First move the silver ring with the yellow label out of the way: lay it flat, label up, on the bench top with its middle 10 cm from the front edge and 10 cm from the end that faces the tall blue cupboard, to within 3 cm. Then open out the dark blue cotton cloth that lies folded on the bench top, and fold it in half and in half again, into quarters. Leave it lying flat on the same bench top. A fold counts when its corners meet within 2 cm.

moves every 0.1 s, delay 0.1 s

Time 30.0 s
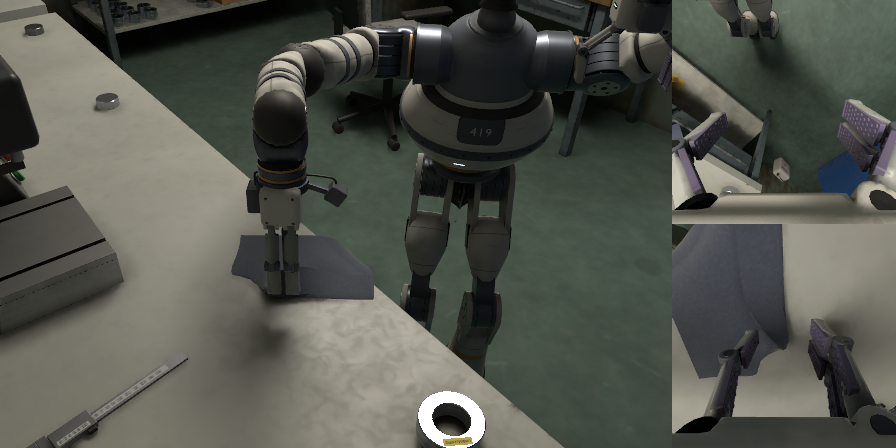C538 R485648411500600491498491400060e486604482 L614604474500600500599500489120e673576491

R500501496499500500500
R499502489496500500500
R499503484494500500500
R499503483493500501500
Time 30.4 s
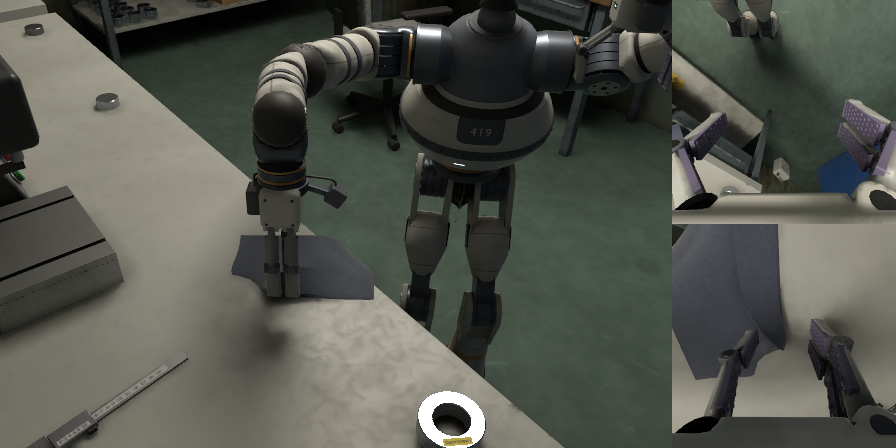C538 R485649408500599488498488401060e487605481 L614604474500600500599500489120e673576491

R500502482493500501500
R500502482493500500500
R499502482493500500500
R499503482493500501500
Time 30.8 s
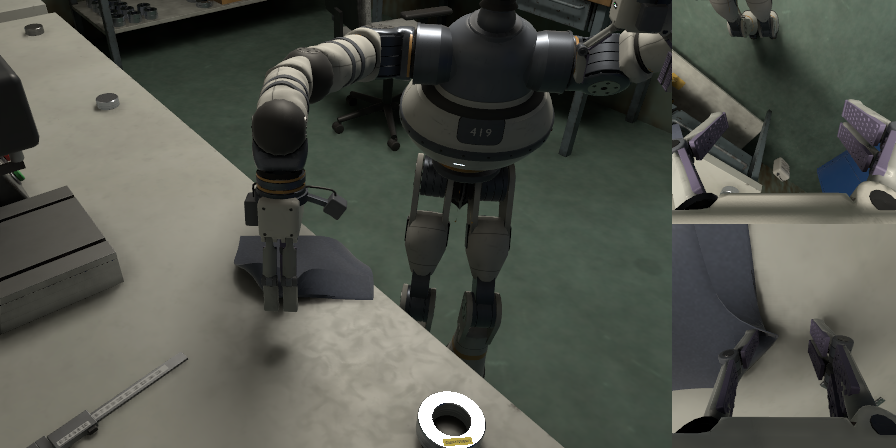C538 R485650401500598479498479402060e491606479 L614604474500600500599500489120e673576491

R499503482493500501500
R499503482493500500500
R499502486494500500500
hold
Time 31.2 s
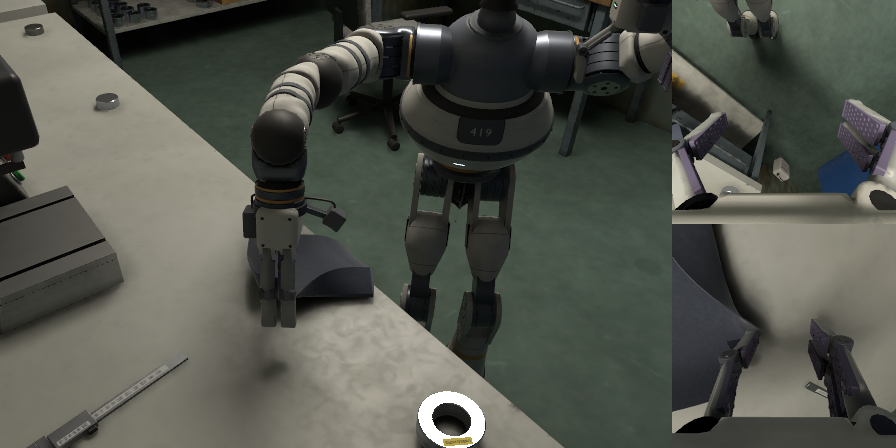C538 R485651394500596471498471404060e494607477 L614604474500600500599500489120e673576491

hold
hold
hold
hold
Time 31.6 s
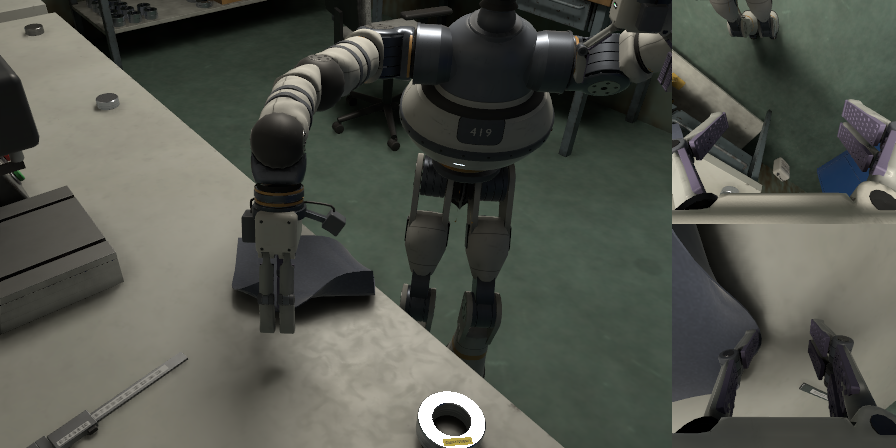C538 R485651393500595469498469405060e494607477 L614604474500600500599500489120e673576491

hold
hold
R502495505502491502540
R503491511503481503540
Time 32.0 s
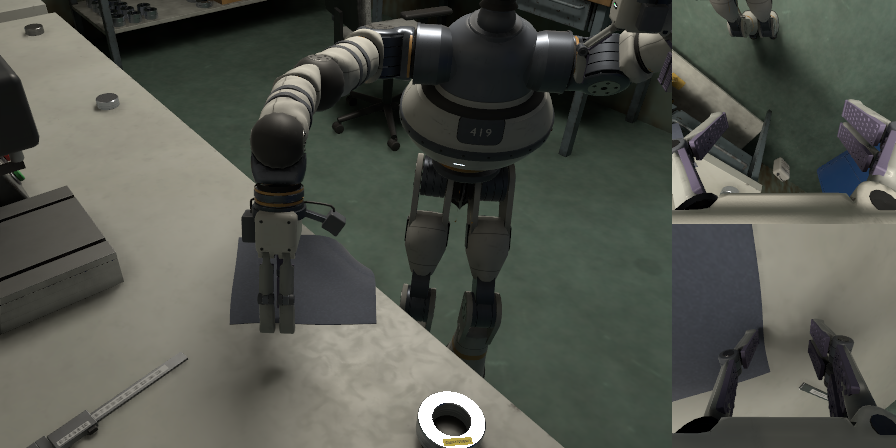C538 R485651393500595469499469405060e494607477 L614604474500600500599500489120e673576491

R504494516504473504540
R504501520505469505540e480503509
R505506521506466505540
R505507522506465505527
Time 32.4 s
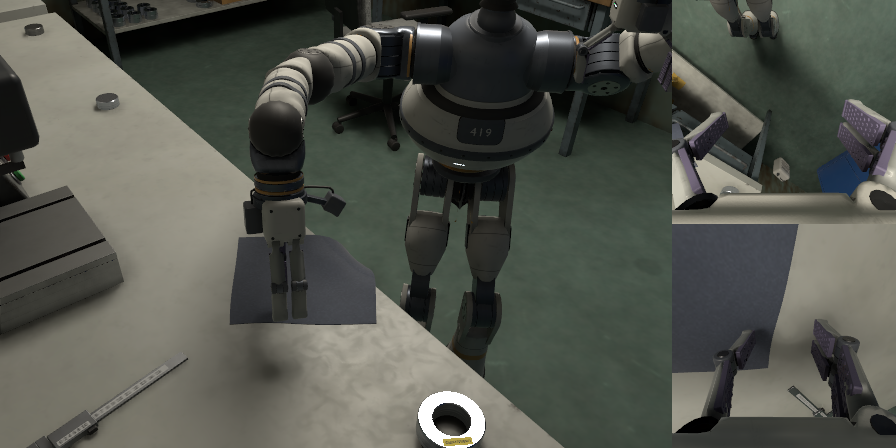C538 R486649400504597475535475410089e487607481 L614604474500600500599500489120e673576491

R505507522506465505500
R505507522506466505500
R505507522506466505500
R505507522506466505500
